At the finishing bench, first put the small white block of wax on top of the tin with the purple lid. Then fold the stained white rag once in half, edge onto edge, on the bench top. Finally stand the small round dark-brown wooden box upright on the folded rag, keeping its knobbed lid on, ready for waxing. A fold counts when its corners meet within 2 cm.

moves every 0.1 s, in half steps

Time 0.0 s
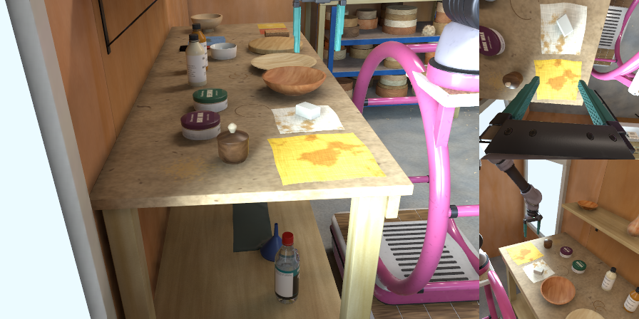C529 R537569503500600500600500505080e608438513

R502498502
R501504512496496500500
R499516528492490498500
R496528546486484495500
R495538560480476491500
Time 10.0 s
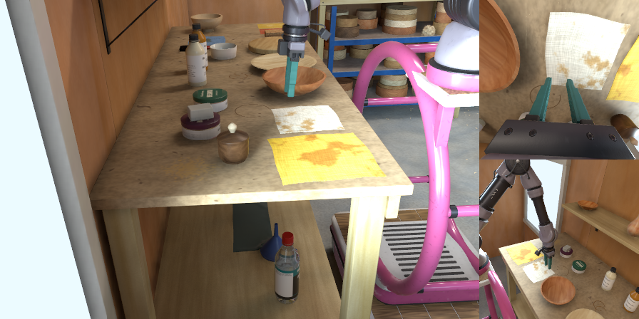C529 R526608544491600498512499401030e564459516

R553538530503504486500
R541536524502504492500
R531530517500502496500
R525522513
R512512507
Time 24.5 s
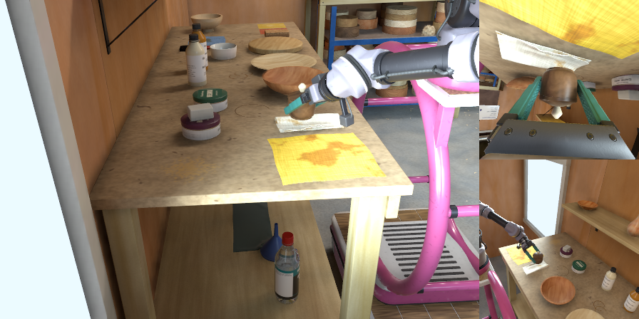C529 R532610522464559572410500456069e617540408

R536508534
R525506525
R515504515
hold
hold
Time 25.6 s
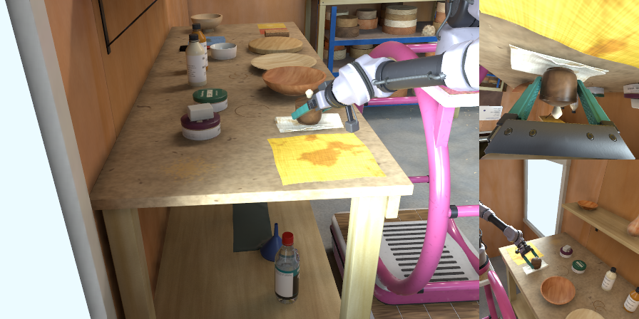C529 R536617526465559573410500457069e614543409

hold
R502498502
hold
hold
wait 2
R507486488
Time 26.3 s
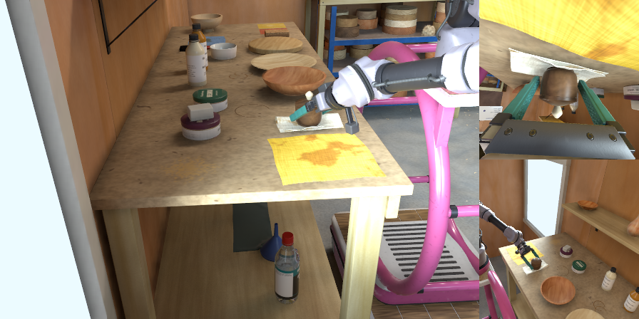C529 R536617526465559573410500457080e614543409

R515474473
R522462461
R524452457
R520440463
R517434473
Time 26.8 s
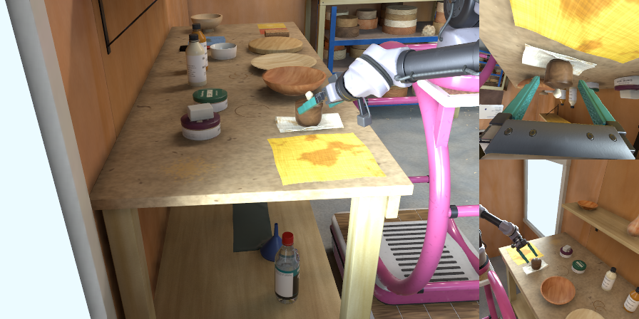C529 R541607516465559573410500457080e630538407

R511436483
R510442490
R506452494
R506462494
R504476498
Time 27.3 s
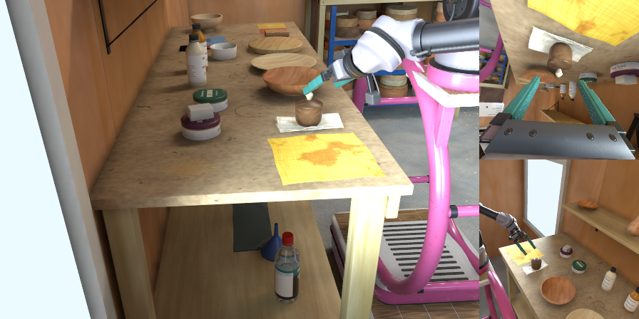C529 R542594513465559573410500457080e639532408

hold
hold
hold
hold
hold
R500500502
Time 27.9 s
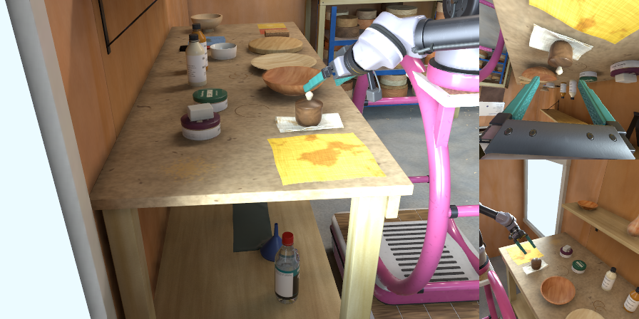C529 R543592513465559573410500457080e639532408

hold
hold
hold
hold
hold
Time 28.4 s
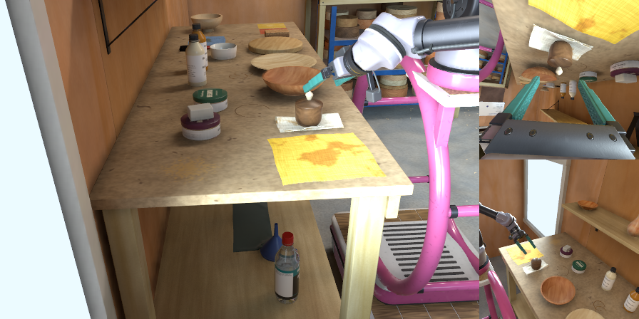C529 R542593513465559573410500457080e639532408

hold
hold
hold
hold
hold
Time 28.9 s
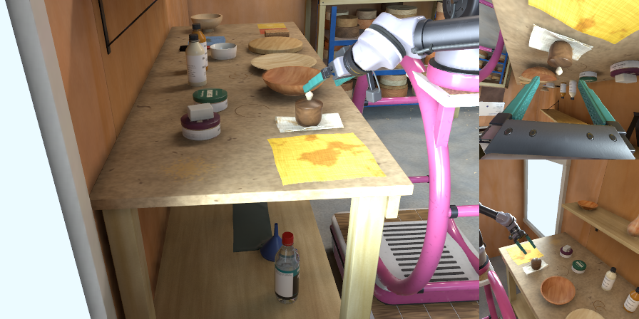C529 R542593513465559573410500457080e639532408

done
